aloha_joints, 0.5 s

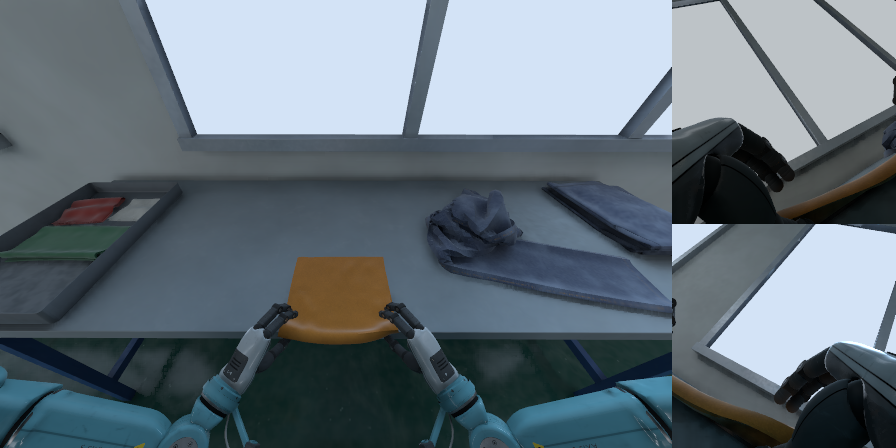R joints 62 52 -122 121 -82 -74 133, 406 -110 28, 72 50 -49, 48 16 86, 44, tips 15 18 124, 21 76 125, 4 79 125. L joints 60 51 -119 122 -81 -73 130, 405 99 31, 71 -50 -49, -48 15 -86, 39, tips 15 -21 124, 21 -75 126, 4 -74 125. Torso joints 238. Base. Head 0 40. Camera 182 0 502, 77 0 -64, 0 -100 0
[1.040, 0.892, -2.081, 2.132, -1.416, -1.272, 2.271, 0.41, 0.015, -0.021, 0.124, 0.021, -0.075, 0.126, 0.004, -0.074, 0.125, 1.077, 0.910, -2.131, 2.118, -1.436, -1.289, 2.315, 0.46, 0.015, 0.018, 0.124, 0.021, 0.076, 0.125, 0.004, 0.079, 0.125, 0.238, 0.000, 0.000, 0.000, 0.000, 0.699]

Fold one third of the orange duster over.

[1.021, 0.886, -2.085, 2.109, -1.436, -1.282, 2.286, 0.16, 0.016, -0.031, 0.124, 0.021, -0.059, 0.126, 0.004, -0.063, 0.125, 1.060, 0.905, -2.134, 2.098, -1.454, -1.299, 2.328, 0.12, 0.015, 0.034, 0.124, 0.021, 0.060, 0.125, 0.004, 0.059, 0.125, 0.238, 0.000, 0.000, 0.000, 0.000, 0.699]
